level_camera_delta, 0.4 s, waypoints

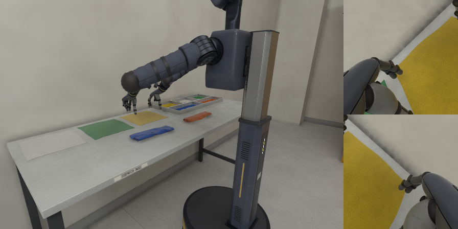R -124 342 1366, -2 100 1, -80 -2 60, 88, tips 15 -5 124, 24 96 126, 6 99 125, -10 40 66, -21 39 60. L -265 342 1222, -1 100 2, 60 2 -80, 89, tips 15 6 124, 24 -98 125, 6 -99 125, -10 -40 67, -21 -39 59. Base. Camera 1211, 0 29 96, 100 0 0

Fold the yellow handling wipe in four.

R499516502500500500473t500513500i500488500m500484500r500500500l501500500 L498516501500500500476t500489501i500511500m500513500r500500500l500500500
